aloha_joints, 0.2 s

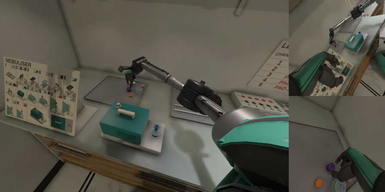R joints 75 33 -59 51 57 -56 14, 721 -300 884, -1 1 -100, 100 1 -1, 14, tips 15 27 125, 15 68 125, 6 44 74, -10 41 66, -22 39 60. L joints 86 43 -36 88 99 -104 -25, 495 194 1178, -2 1 -100, -31 95 1, 38, tips 15 -20 124, 24 -73 125, 6 -73 125, -10 -40 66, -22 -39 59. Torso joints 245. Base. Head -31 33. Camera 132 -45 1308, 65 -43 -63, -50 -86 6
[1.507, 0.757, -0.629, 1.538, 1.722, -1.818, -0.432, 0.39, 0.015, -0.020, 0.124, 0.024, -0.073, 0.125, 0.006, -0.073, 0.125, -0.010, -0.040, 0.066, -0.022, -0.039, 0.059, 1.310, 0.580, -1.022, 0.885, 0.989, -0.983, 0.239, 0.15, 0.015, 0.027, 0.125, 0.015, 0.068, 0.125, 0.006, 0.044, 0.074, -0.010, 0.041, 0.066, -0.022, 0.039, 0.060, 0.245, 0.000, 0.000, 0.000, -0.533, 0.579]

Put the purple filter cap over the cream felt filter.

[1.507, 0.757, -0.628, 1.536, 1.723, -1.818, -0.433, 0.40, 0.016, -0.020, 0.124, 0.024, -0.073, 0.125, 0.006, -0.073, 0.125, -0.010, -0.040, 0.066, -0.021, -0.039, 0.059, 1.312, 0.580, -1.056, 0.878, 0.987, -0.956, 0.267, 0.14, 0.015, 0.027, 0.125, 0.015, 0.067, 0.125, 0.006, 0.043, 0.074, -0.010, 0.041, 0.066, -0.021, 0.039, 0.060, 0.245, 0.000, 0.000, 0.000, -0.533, 0.579]
